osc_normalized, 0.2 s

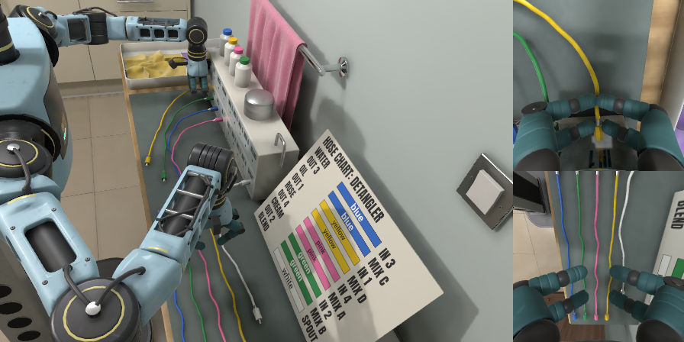R 362 -261 907, 0 0 -100, 100 0 0, 24, tips 19 -20 109, 19 20 109, -19 20 109, -19 -20 109. L 502 407 823, 1 0 -100, 10 100 0, 0, tips 19 5 110, 19 -9 110, -19 -12 109, -19 12 108. Base. Camera 224 -723 1590, 31 65 -69, 93 -34 10

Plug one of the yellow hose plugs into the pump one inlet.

[0.000, 0.000, 0.000, 0.000, 0.000, 0.000, 0.57, 0.000, 0.000, 0.000, 0.000, 0.000, 0.000, 0.000, 0.000, 0.000, 0.000, 0.000, 0.000, 0.002, 0.004, 0.000, 0.000, 0.000, 0.000, 1.00, 0.000, 0.000, 0.000, 0.000, 0.000, 0.000, 0.000, 0.000, 0.000, 0.000, 0.000, 0.000, 0.000, 0.000, 0.000]
